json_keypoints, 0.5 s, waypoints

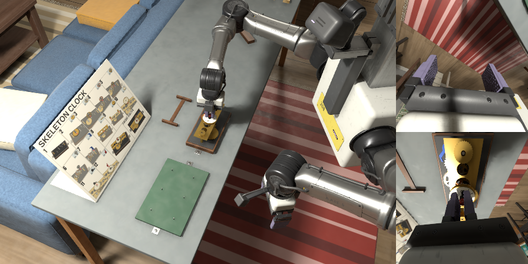R 464 -180 902, 0 0 -100, -95 32 0, 11. L 377 311 1086, 0 0 -100, 0 -100 0, 94. Base. Camera 628 693 1946, -8 -60 -80, -99 13 0
{"right": {"points": [464.0, -179.4, 1022.4, 478.5, -184.7, 902.4, 448.7, -174.5, 902.5]}, "left": {"points": [377.3, 310.6, 1205.9, 377.3, 253.6, 1085.8, 377.3, 367.6, 1085.9]}, "base": [0.0, 0.0, 0.000]}

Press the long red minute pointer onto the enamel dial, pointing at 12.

{"right": {"points": [463.9, -180.2, 1021.5, 473.9, -184.0, 901.5, 453.3, -176.9, 901.6]}, "left": {"points": [377.2, 310.7, 1205.6, 377.3, 253.7, 1085.6, 377.3, 367.7, 1085.6]}}
